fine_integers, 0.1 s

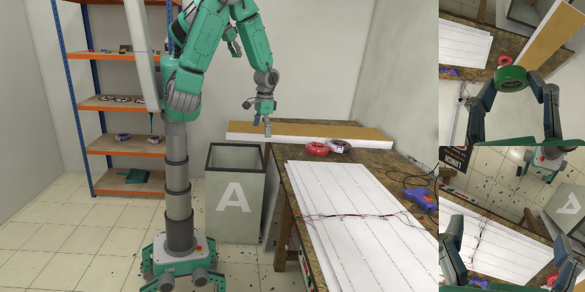R 338 -259 1187, 0 0 -100, -1 100 0, 116. L 352 213 1450, 48 15 -87, -29 96 0, 48. Base. Camera -50 -1206 1558, 20 89 -40, 98 -21 2
33821,-25920,118655,143,-31399,-43,11600,35215,21318,144993,-3858,25921,1074,4774,0,0,0

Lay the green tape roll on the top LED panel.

33762,-25935,118663,142,-31406,-34,11600,35136,21274,145014,-3857,25917,1068,3846,4630,-2305,0
